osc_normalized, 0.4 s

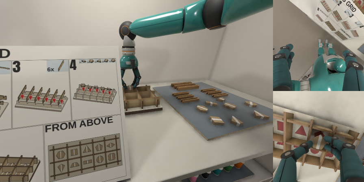R 514 -368 82, 0 0 -100, -27 -96 0, 28, tips 0 -23 146, 12 22 147, -12 22 147. L 338 154 454, 0 0 -100, 0 -100 0, 126, tips 0 75 145, 12 -74 147, -12 -74 147. Base. Head -46 25. Camera 171 -66 265, 63 -65 -42, -72 -70 0

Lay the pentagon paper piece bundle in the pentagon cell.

[-0.004, -0.009, -0.020, 0.000, 0.000, -0.008, 0.79, 0.000, 0.000, 0.000, 0.000, 0.000, 0.000, 0.000, 0.000, 0.000, 0.000, 0.000, 0.000, 0.000, 0.000, 0.000, -1.00, 0.000, 0.000, 0.000, 0.000, 0.000, 0.000, 0.000, 0.000, 0.000, 0.000, 0.000, 0.000, 0.000, 0.000]
